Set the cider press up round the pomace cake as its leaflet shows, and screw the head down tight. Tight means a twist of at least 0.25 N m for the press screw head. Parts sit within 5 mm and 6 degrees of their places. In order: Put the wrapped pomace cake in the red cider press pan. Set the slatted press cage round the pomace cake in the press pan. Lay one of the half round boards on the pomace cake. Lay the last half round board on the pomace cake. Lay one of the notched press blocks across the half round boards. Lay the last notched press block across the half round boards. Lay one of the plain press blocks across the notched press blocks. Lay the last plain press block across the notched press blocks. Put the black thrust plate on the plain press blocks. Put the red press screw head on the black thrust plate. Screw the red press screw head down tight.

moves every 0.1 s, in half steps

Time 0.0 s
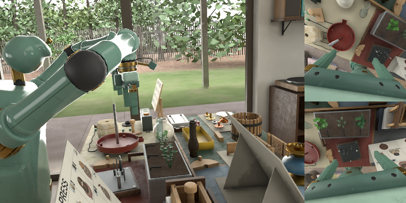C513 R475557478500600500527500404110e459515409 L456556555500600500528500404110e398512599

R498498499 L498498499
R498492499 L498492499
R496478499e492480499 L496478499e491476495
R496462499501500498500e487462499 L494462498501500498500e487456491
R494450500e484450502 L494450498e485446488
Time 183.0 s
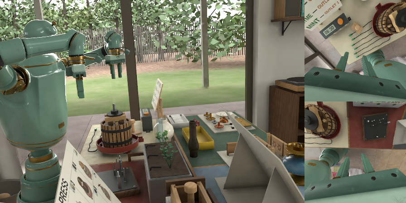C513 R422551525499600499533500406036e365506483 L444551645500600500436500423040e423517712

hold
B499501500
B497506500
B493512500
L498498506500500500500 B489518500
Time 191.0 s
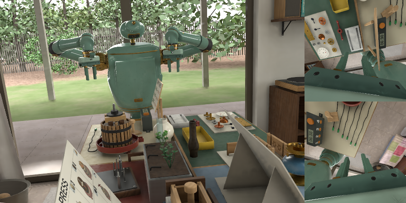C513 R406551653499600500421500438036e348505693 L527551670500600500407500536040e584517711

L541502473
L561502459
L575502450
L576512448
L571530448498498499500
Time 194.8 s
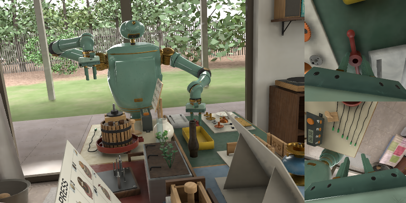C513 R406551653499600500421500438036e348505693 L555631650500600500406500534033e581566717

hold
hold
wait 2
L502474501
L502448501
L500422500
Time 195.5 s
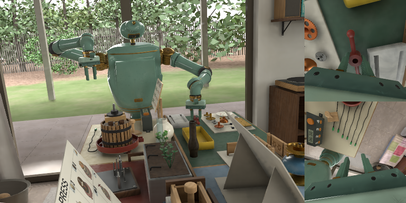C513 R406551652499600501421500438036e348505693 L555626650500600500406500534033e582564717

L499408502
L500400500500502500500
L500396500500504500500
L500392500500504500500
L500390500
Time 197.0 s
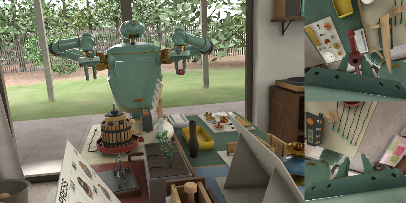C513 R406551653499600501421500438036e348505693 L534553664501600500410501543033e585520712

L439480543
L454486530500502500500
L475492516
hold
hold
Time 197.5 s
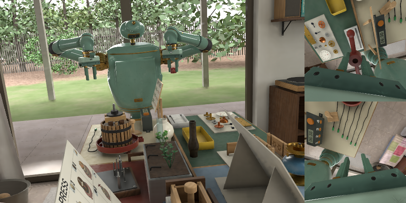C513 R406551653499600501421500438036e348505693 L526551670501600500410501544033e583517710

hold
L499496502
hold
B498497500
B495490501
B492483501
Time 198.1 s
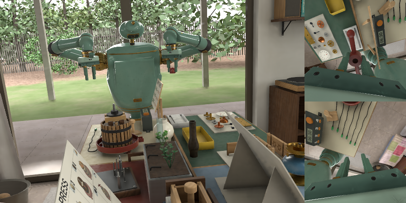C513 R405551653499600501421499438036e346506694 L525551670501600500410500544033e581517711

B489478501
B486472502
B483466503
B481462503
B480460502
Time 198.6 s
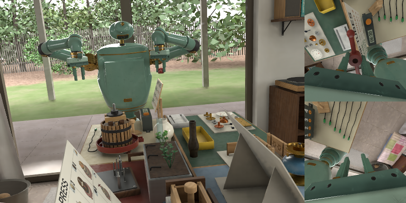C513 R385551659499600500422500438036e329505698 L505551677501600500410501543033e564517718

B479458502
B478457503
B479458503
B480459503
B481462502
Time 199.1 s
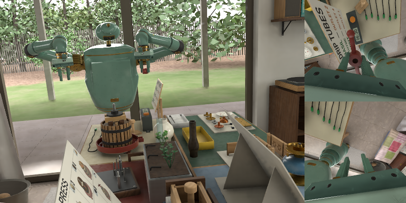C513 R362551666499600500423500437036e305505705 L481551686501600500409501542033e539517727

B483466502
B486471502
B488477502
B491483501
B495490500
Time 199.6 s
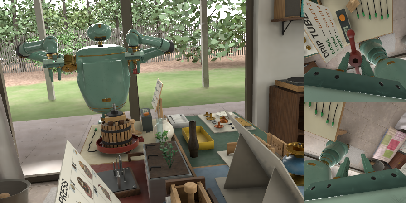C513 R348551670499600500423500436036e290506709 L468551690501600500409501542033e524517732

B498496501
B500497503
B500494507
B500490512
B501486517
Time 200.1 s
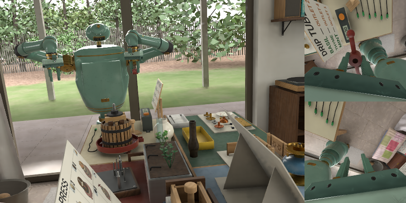C513 R348551668499600500425500434036e288506706 L467551692501600500408501539033e522517735

B501482522
B501478527
B501474531
B501470535
B501466540
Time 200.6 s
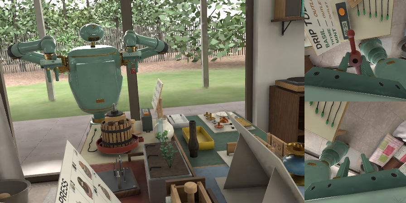C513 R348551659499600500433500426036e284505691 L464551697501600500404501528033e514517745

B501463544
B501461547
B502458550
B502454554
B502451558
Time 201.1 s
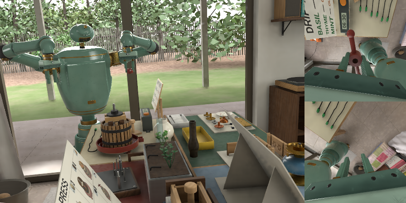C513 R351551646499600500449500414036e282505665 L457551704501600500400501509033e497517761

B503449560
B503447562
B503445565
B504443568
B504443569
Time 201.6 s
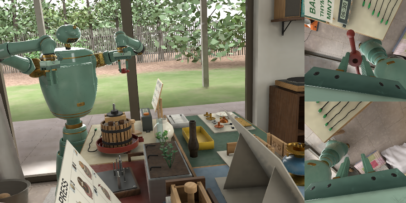C513 R357551630499600500469500405036e286505631 L447551711501600500401501487033e472517777

B504441570
B504440571
B504440572
B504439572
B504439572
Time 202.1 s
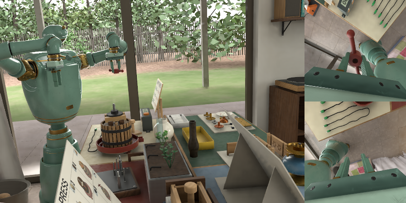C513 R371551613499600500499500400036e301505596 L433551717501600501409501458033e440517786

B504439572
B504439573
B504440571
B503441569
B503442570
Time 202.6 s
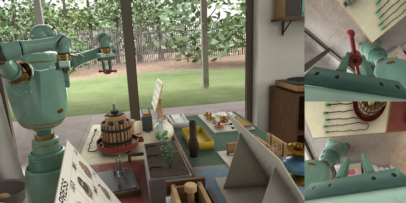C513 R386551602499600499524500403036e325505566 L420551718500600501423501437033e406517787

B504444567
B503445565
B503447563
B503449560
B503451557
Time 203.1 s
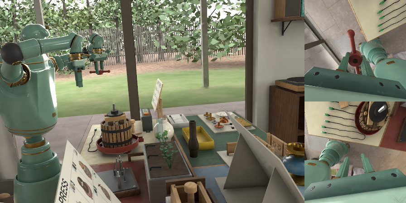C513 R402551595499600499547500412036e352505545 L407551716500600501441501420033e377517779

B502455554
B502458551
B502460547
B501463544
B501467539
